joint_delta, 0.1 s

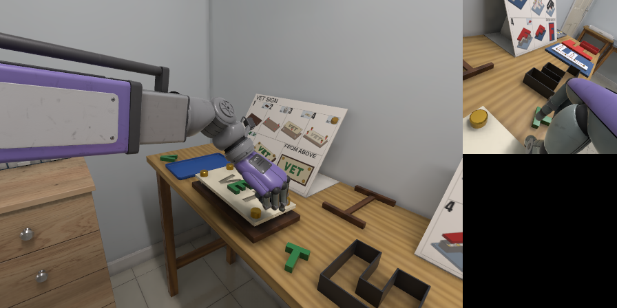R joints -9 80 67 -40 -68 105, 674 -6 97, 28 5 -96, 20 -98 0, 11, tips 15 26 122, 15 67 123, 7 36 87, -9 31 78, -18 32 70. Torso joints 701. Base. Camera 306 -305 391, 59 73 -36, 78 -62 2

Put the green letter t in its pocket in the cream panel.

R552469475500595458501t500499500i500502500m500500501r500500500l501500500 B500500500
